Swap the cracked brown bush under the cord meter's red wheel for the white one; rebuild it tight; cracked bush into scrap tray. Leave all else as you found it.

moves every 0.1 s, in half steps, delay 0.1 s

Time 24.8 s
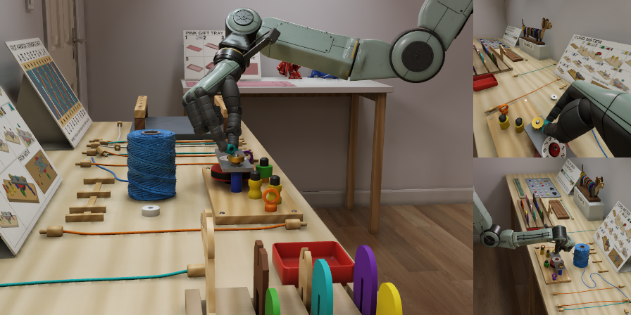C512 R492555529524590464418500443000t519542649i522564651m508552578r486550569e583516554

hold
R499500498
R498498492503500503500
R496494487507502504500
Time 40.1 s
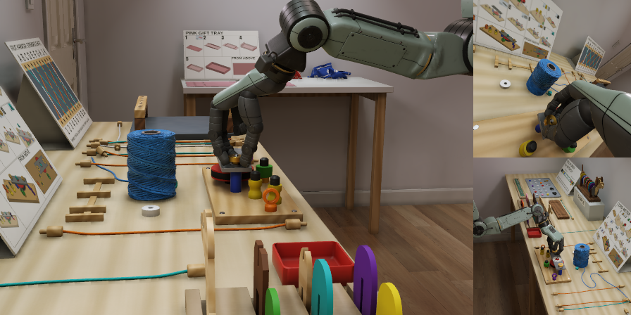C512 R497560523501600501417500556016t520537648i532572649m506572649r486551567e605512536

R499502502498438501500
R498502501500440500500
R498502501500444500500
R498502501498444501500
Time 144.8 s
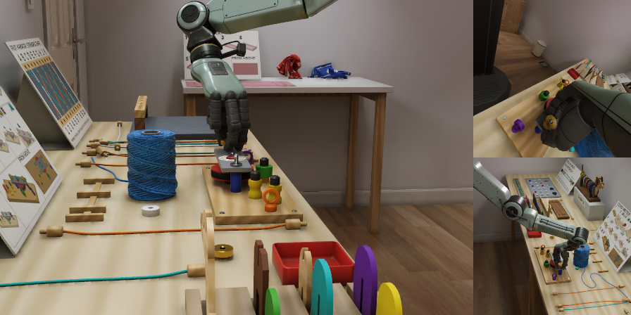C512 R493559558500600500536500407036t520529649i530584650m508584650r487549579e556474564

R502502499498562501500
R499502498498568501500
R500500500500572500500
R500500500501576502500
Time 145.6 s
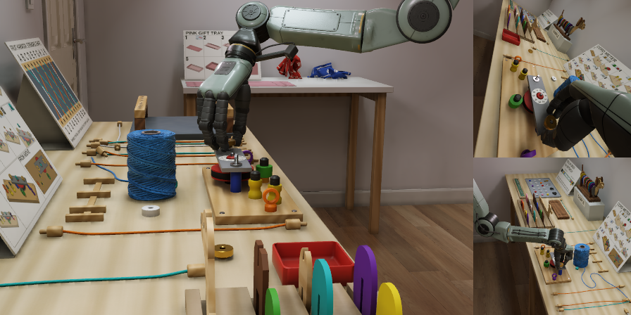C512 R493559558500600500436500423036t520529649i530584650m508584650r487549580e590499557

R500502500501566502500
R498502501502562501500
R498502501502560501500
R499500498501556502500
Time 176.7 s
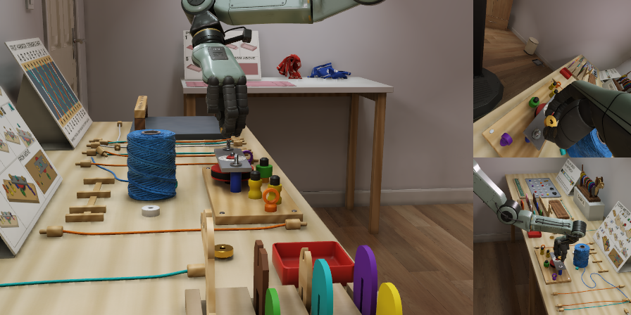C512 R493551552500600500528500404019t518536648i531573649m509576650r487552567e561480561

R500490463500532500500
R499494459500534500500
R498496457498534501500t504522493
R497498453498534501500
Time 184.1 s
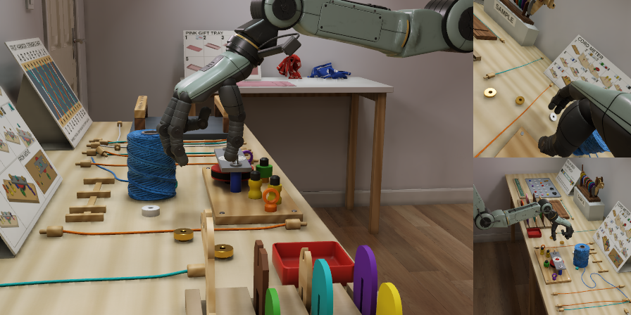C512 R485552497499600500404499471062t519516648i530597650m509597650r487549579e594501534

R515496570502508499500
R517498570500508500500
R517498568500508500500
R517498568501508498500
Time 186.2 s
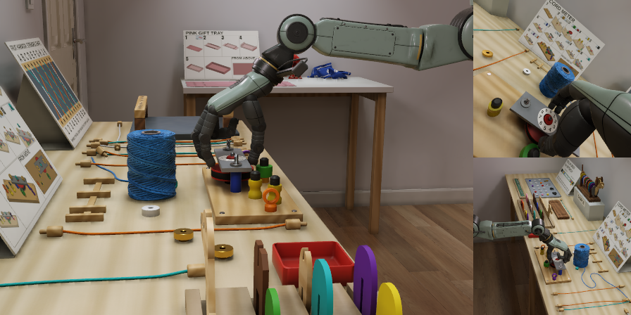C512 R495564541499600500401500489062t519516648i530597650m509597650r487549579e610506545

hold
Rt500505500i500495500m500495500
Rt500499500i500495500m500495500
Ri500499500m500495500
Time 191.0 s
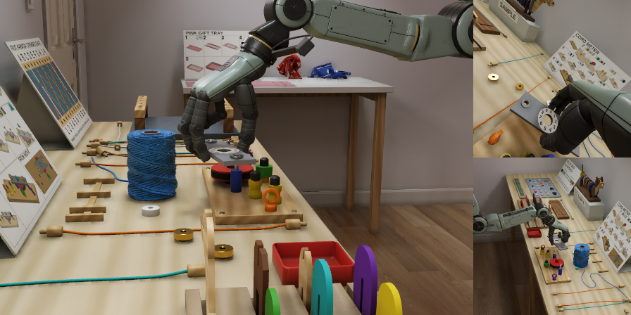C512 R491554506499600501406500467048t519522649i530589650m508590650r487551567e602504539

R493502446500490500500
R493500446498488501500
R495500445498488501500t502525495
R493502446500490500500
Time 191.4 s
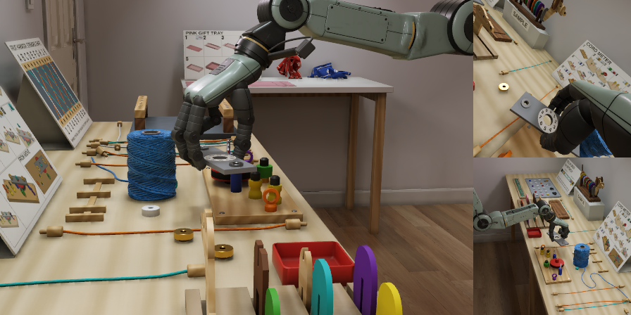C512 R489554494500600501409500459048t519522649i530589650m508590650r487551567e598502535

R493504446498488501500
R494510448498488501500
R494512448500488500500
R492514448500488500500
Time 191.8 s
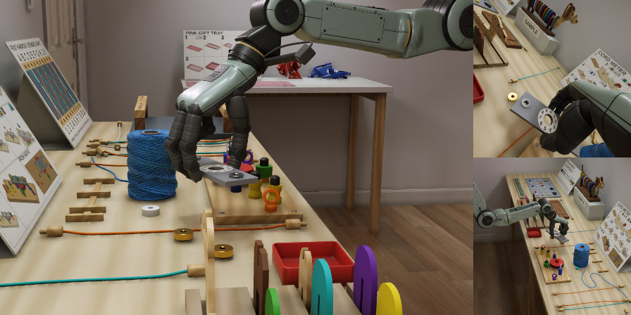C512 R488556483500600500412500452048t519522649i530589650m508590650r487551567e593500531

R492516450498486501500
R493518452498486501500
R492518450498488501500
R490518451498488501500
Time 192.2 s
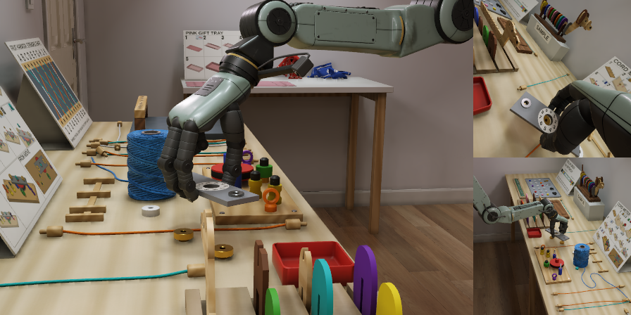C512 R486560470500600500418500442048t519522649i530589650m508590650r487551567e587497526

R493522460500490500500
R494524472501492502500
R496526485
R500526494498498501500
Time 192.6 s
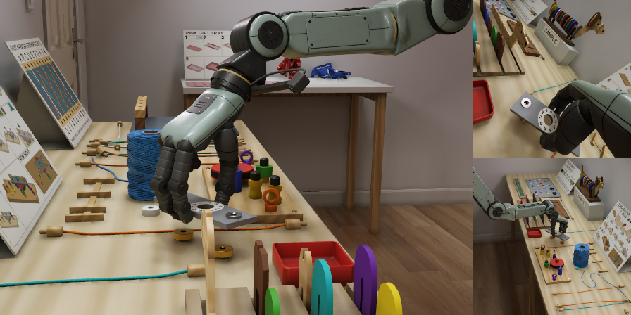C512 R484566462500600501423500437048t519522649i530589650m508590650r487551567e581493522

R501522498498498501500
R499518498
R499514498
R500510500
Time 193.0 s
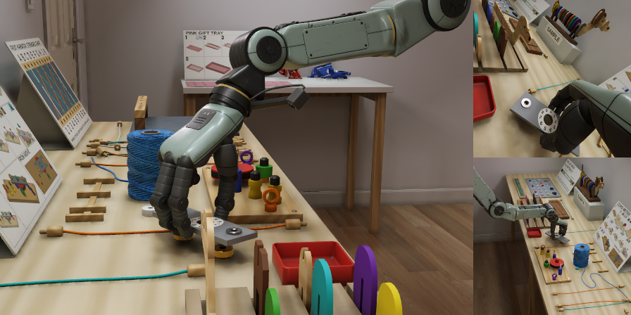C512 R484571461500600500423500436048t519522649i530589650m508590650r487551567e579492521

R502510499
R500510500
R500512500
R500512500
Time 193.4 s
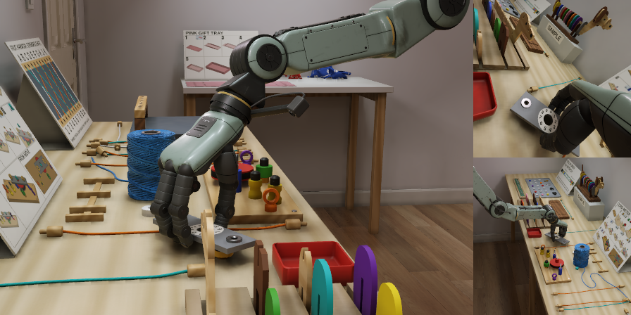C512 R484573461499600500423500436048t519522649i530589650m508590650r487551567e579491520

R502510499
R500508500
hold
hold
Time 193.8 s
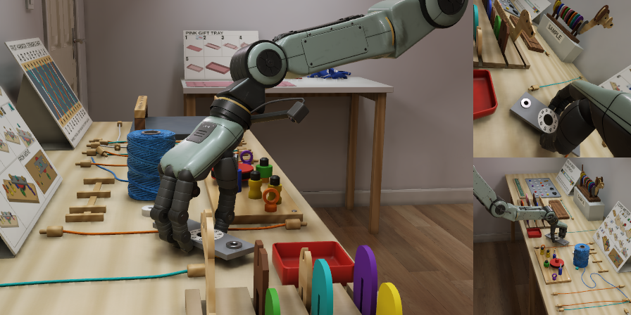C512 R484575461499600500423499436048t519522649i530589650m508589650r487551567e578490520

Rt502519496i499491498m500491497
R502502499t501507499i500497499m500497499
Rt500499500i500501500m500501500
hold
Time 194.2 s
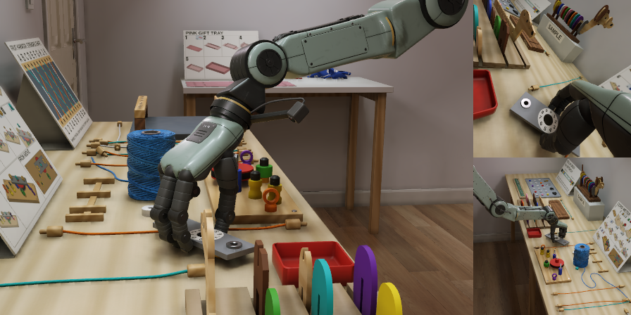C512 R484575461499600500423499436050t519521649i530590649m508590650r487551567e578490520

Ri500501500m500501500
Rt500499500i500501500m500501500
Rt500497500i500503500m500503500
Rt500493500i500507500m500507500r500499504
Rt501493500i500508500m500507500r500497507
Rt501496500i500505500r500498509
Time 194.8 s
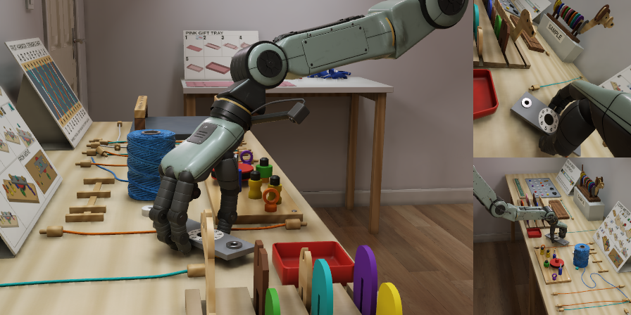C512 R484575461499600500423500436061t518516649i530596650m508596650r487550569e578491520

Ri500501500r500499507
R498498501i501500500r500500505
R498488501t500496500i500504500m500504500r500500503
R501476502t500493500i500507500m500507500r500500502
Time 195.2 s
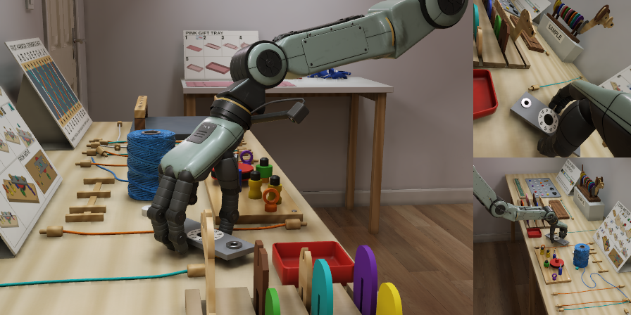C512 R484575461499600500423500436067t519513649i531599650m508599650r487549578e578490520

R501468502t500490500i500510500m500510500
R503464503t500490500i500509500m500509500
R504462515500498500500
R505462532i500503500
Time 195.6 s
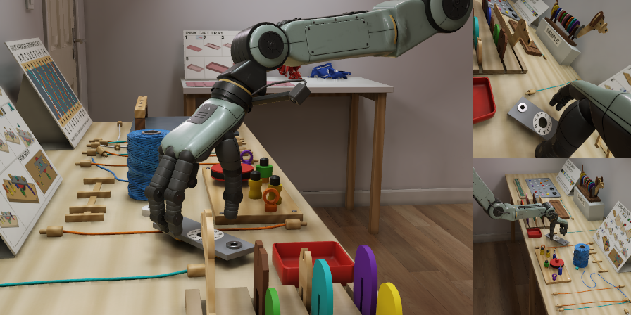C512 R485567462499600500423499436089t519502649i531610650m508610650r487549579e581492521

R505464548501496498500
R508466558501494498500
R509466564500494500500
R510466566500496500500
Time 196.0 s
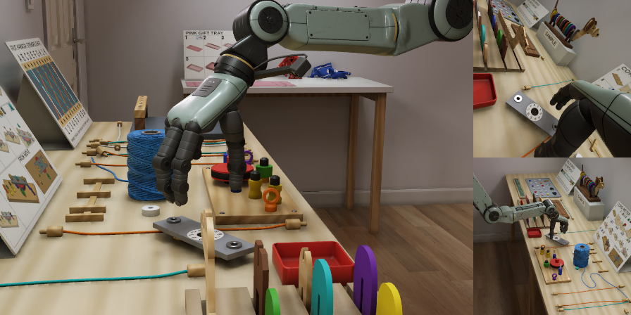C512 R486560471499600500425500434093t519500649i531612650m508611650r487549579e585496527

R510468566499496498500
R509470564501496498500
R508480566501494498500
R510488572499494498500
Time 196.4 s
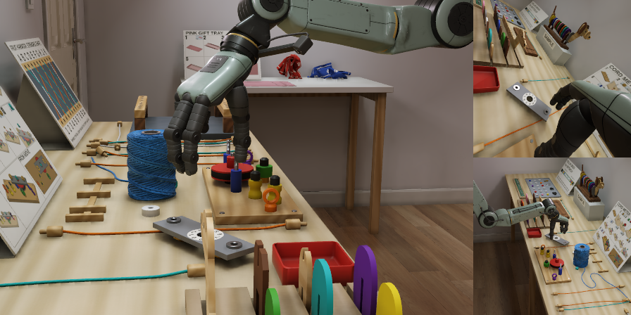C512 R488552487499600500428499431093t519500649i531612650m508611650r487549579e590499533

R510494574500494500500
R510496572502494499500
R510498572501496498500
R508498573501496498500
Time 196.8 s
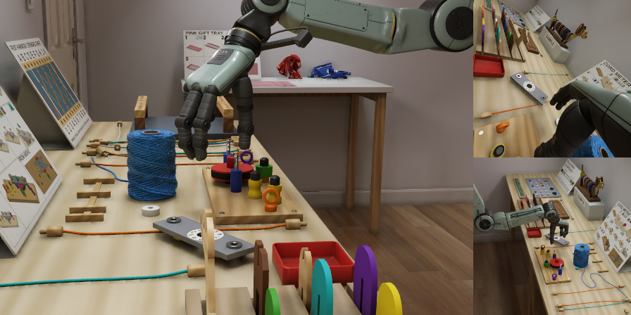C512 R490551502499600500431499428093t519500649i531612650m508611650r487549579e593501539

R508498575502494499500
R508498575500494500500
R510498572500494500500
R511496570501494498500
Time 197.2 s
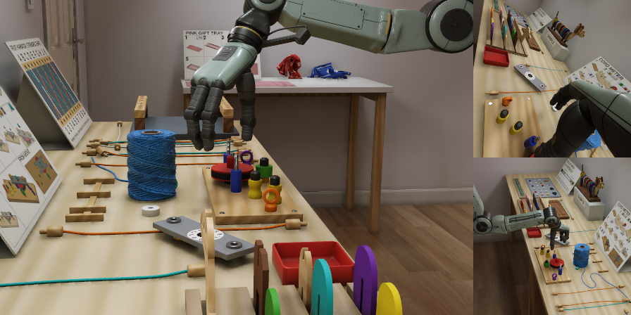C512 R493550520499600499434499425093t519500649i531612650m508611650r487549579e595502544

R509498564501496498500
R505500557502496499500
R504510545
R503518532
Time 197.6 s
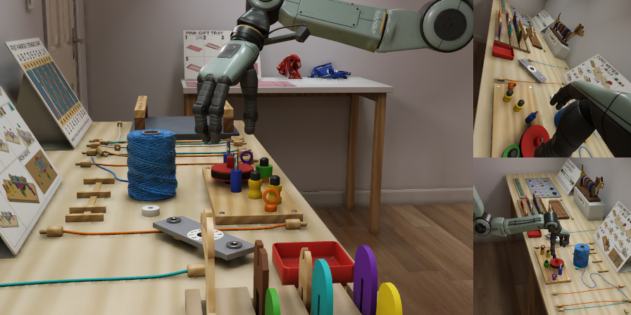C512 R494550534499600500437499422093t519500649i531612650m508611650r487549579e595501549

R503522524
R503520518
R503512510
R501504502500500500500
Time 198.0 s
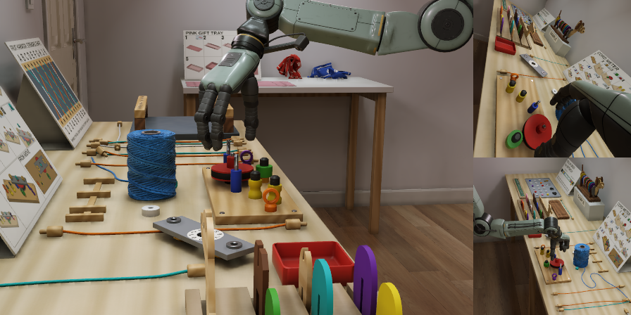C512 R495554538499600500437500422093t519500649i531612650m508611650r487549579e595501550

hold
hold
R502508499
R502516499
R502526499
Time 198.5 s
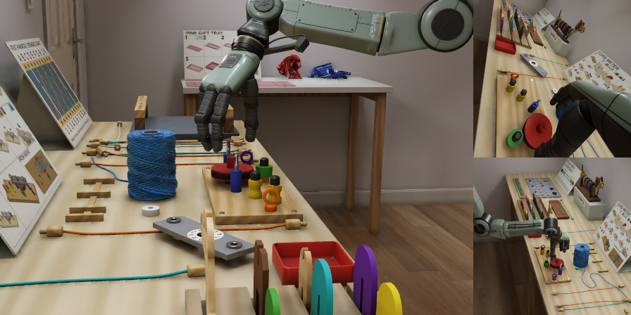C512 R495555539499600500437500422093t519500649i531612650m508611650r487549579e595501550

R502532499
R502534499
R502534501
R501534502
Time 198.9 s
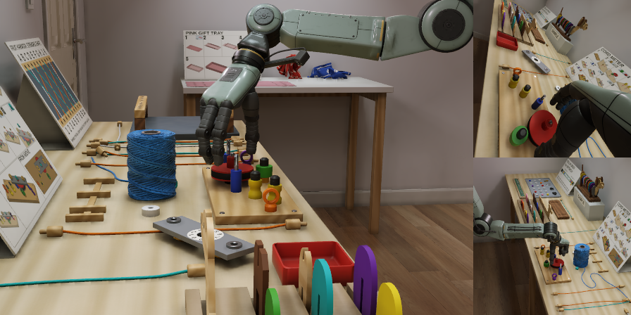C512 R496562539500600500437500422093t519500649i531612650m508611650r487549579e595502550

R500532500
R500526500
R500518500
R500510500
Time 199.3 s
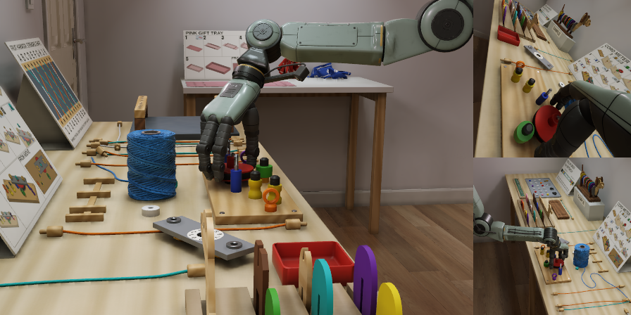C512 R496569539500600500437500422093t519500649i531612650m508611650r487549579e595501550

hold
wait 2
Rt500504500i500496500m500497500
Rt500507500i500492500m500493500
Rt500510500i500489500m500490500
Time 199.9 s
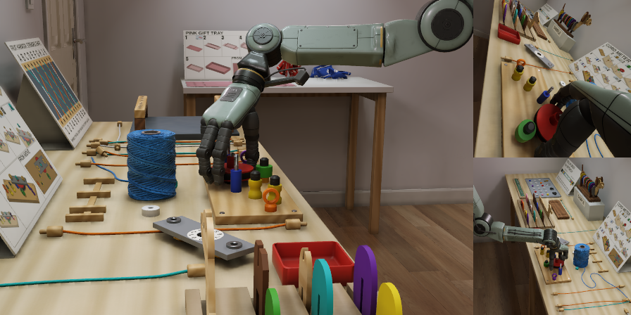C512 R496570539499600500437500422091t519501649i531611650m508611650r487549579e595501550

Rt500505500i500494500m500495500
Rt500504500i500496500m500495500
Rt500503500m500498499
Rt501514500i499493500m500493499r500500498
Rt501523498i499488499m499489498r500500496
Rt501526498i499487499m499487498
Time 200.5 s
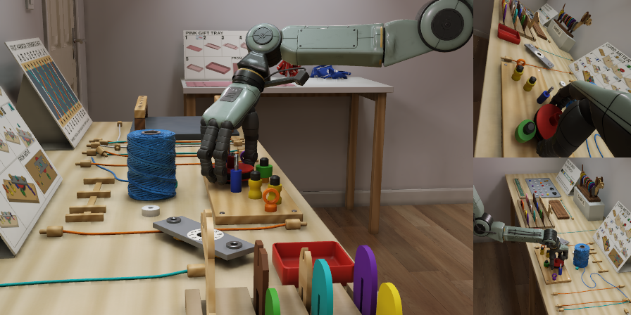C512 R496570539499600500437500422074t519509649i531602650m508603650r487549578e595501550

Rt501527497i499485499m500486498r500500497
Rr500500497
Rm500486498r500500497
Rt502525497r500500497
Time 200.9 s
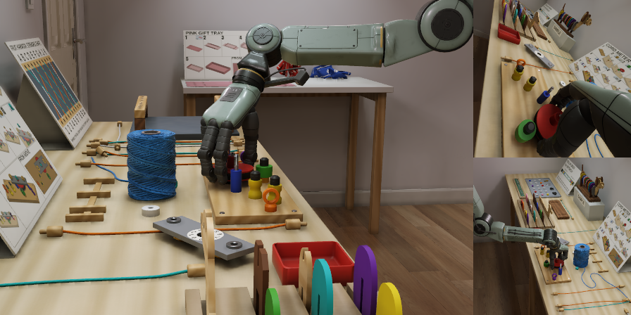C512 R496570539499600500437500422072t519510649i531601650m508602650r487549574e595501550

Ri499486499m499487498r500501497
Rt501523498i499487499r500501497
R501496502t501522498m500488498r500501497
R501490502t501520499i499488500m500489499r500501497
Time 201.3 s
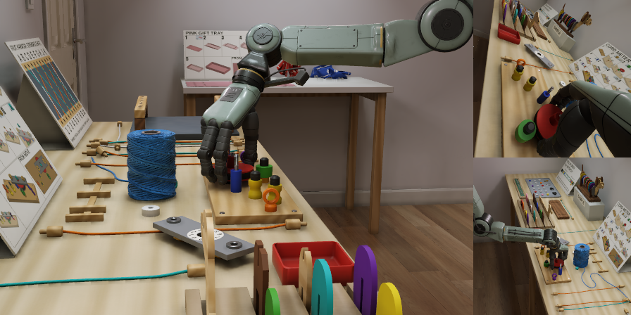C512 R496570539499600500437500422072t519510649i531601650m508602650r487550570e595501550

R498486501t501519499i499489500
R498484501m500490499r500502499
R498480501
R498478501t500522498i499488499m500489498
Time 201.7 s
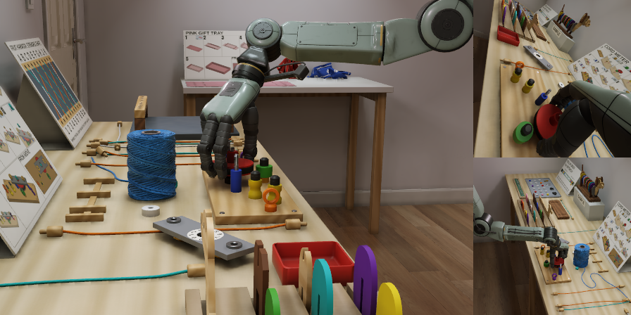C512 R495568539499600500437500422073t520510649i531601650m508602650r487551568e595501550

R498476501
R498474501
R498474501
R498474501
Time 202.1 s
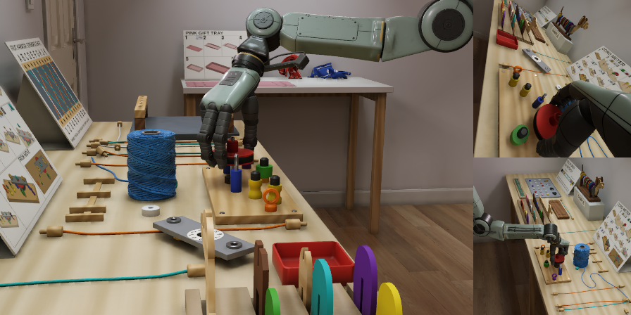C512 R495562539499600500437500422073t520510649i531601650m508602650r487552568e595502550

R500476500t501520499i499490500m500490499
R500476500
R500478500
R500480500
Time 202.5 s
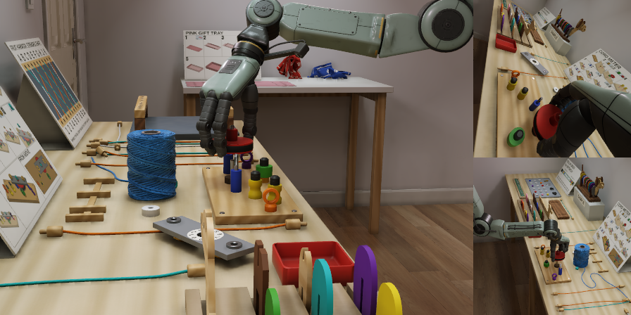C512 R495556539499600500437500422073t519509649i531601650m509602650r487552568e595502550

R500484500t501523498i499488499m499489498
R500486500
R500490500
hold
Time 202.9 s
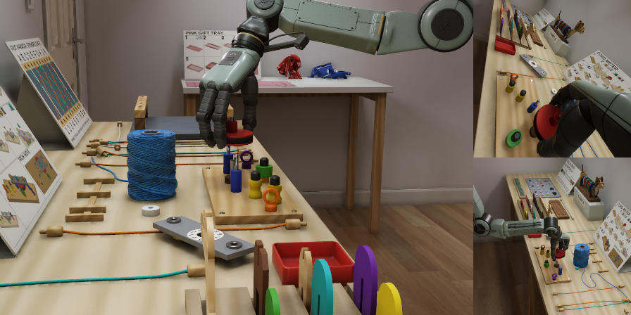C512 R495553539499600500437500422073t519509649i531600650m508602650r487552568e595501550

R500498500
Rt502522498i499489499
hold
R502498493
R504496484500502500500t501521499m500490499
R506494476500504500500
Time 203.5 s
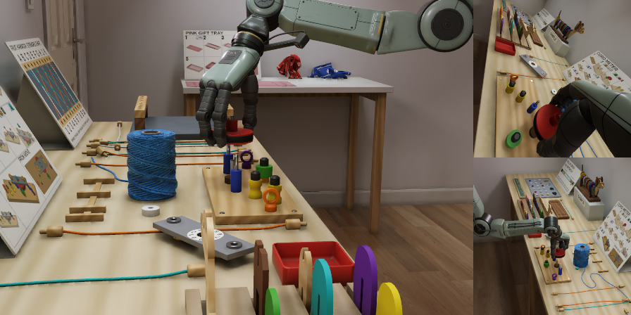C512 R495553538499600500437500422073t519509649i531600650m508602650r487552568e595501550

R506492469500506500500t501520499i499490500m500491499
R508492462500508500500
R510492456500510500500t501522498i499490499m500490498
R515496448500514500500t501523498i499489499
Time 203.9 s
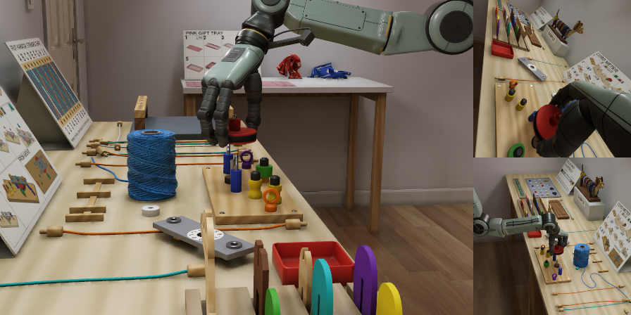C512 R496551532499600500434500425073t519509649i531600650m508602650r487552568e598503548

R517502441500516500500t502524498i499488499m500489498
R518504439498518501500
R516502437499518502500t501522498i499489499
R515502436500518500500m500490498
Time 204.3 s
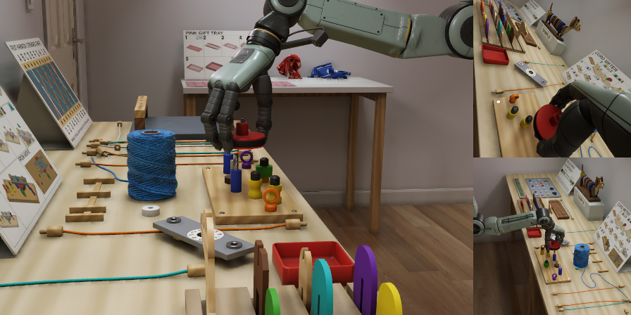C512 R500551519500600500425500434073t519509649i531600650m508601650r487552568e605505544

R515502436500518500500t501521499m500491499
R516504437500518500500i499490500
R516504437498516501500t501520499
R516504437498516501500
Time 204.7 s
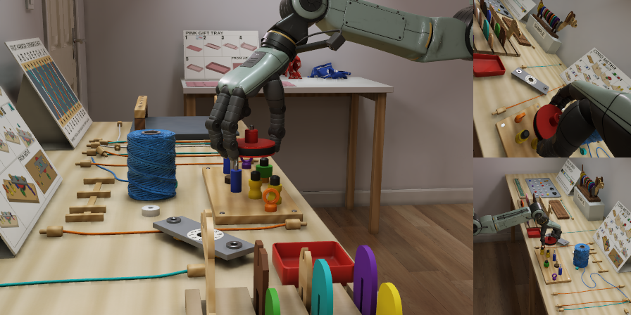C512 R503552506500600501417500444073t519509649i531600650m508601650r487552568e610506541

R518504437500518500500t501523498i499489499m500489498
R516504437501518502500t501524498i499488499
R516508439501518502500t501525498
R516514439498518501500t501524498
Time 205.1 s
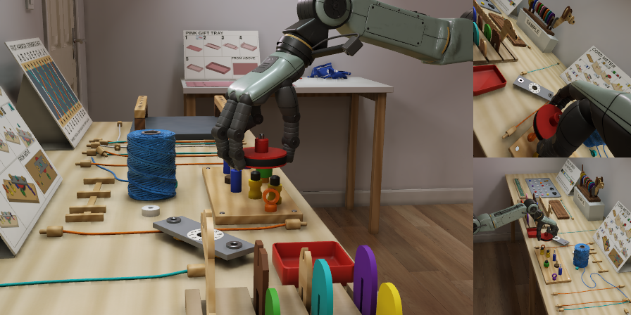C512 R507553491500600501410500457073t519509649i531600650m508601650r487552568e612506538

R515522442498518501500
R515526444500518500500
R515526444500518500500t501522498
R515526450500516500500
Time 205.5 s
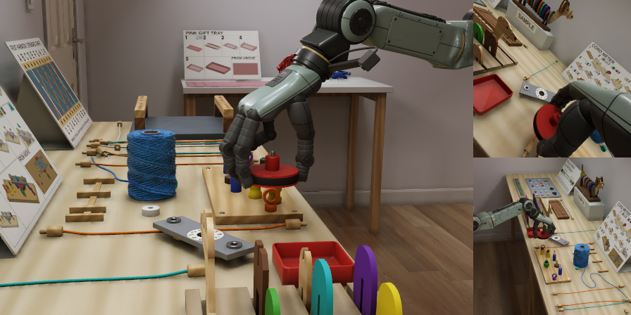C512 R511558478500600501404500471073t519509649i531600650m508601650r487552568e612506534

R513528459498512501500
R509532473498508501500
R505534488500504500500t501521498i498490499m500490498
R503532495500502500500
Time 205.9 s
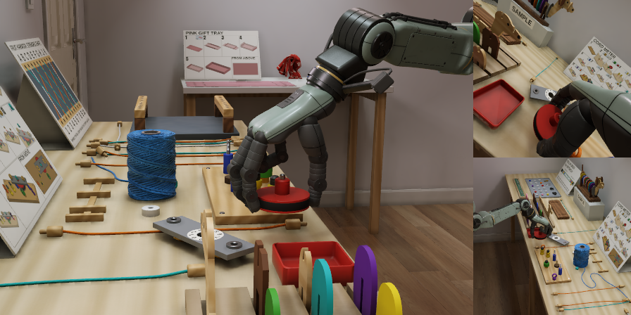C512 R513565468499600500402500481073t519509649i531600650m508601650r487552568e611505531

R501526496
R501520498t501520499m500491499
R500512500t501519499i499491499m500492499
R500510500500502500500
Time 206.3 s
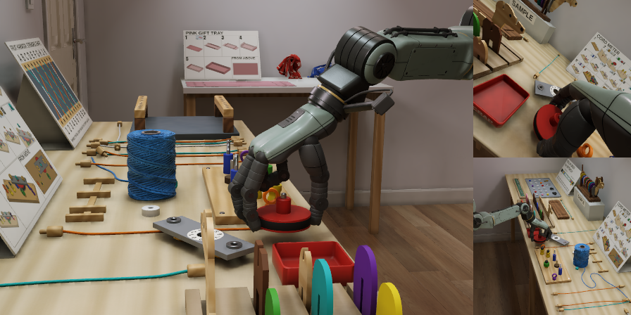C512 R514571467500600500402500482073t519509649i530600650m508601650r487552568e610505530

R500510500t501518499i499491500
R500512500
R500512500t501517499i499492500m500493499
R500512500t501518499i499491499m500492499
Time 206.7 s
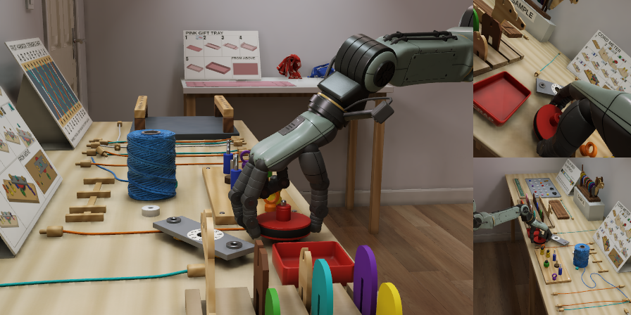C512 R514573467500600501402500483073t519509649i530601650m508601650r487552568e610505529

R500510500t501520499i499490499
R500506500m501491499
hold
Rt501519499i499491500
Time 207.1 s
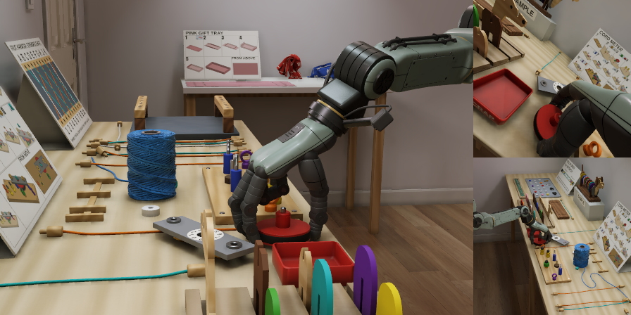C512 R514576467500600501402500483073t519509649i530600650m508602650r487552568e610505529

Rt501518499m500492499
hold
Rt500509500i500495500m500496500
Rt500500501i500500499m501500500
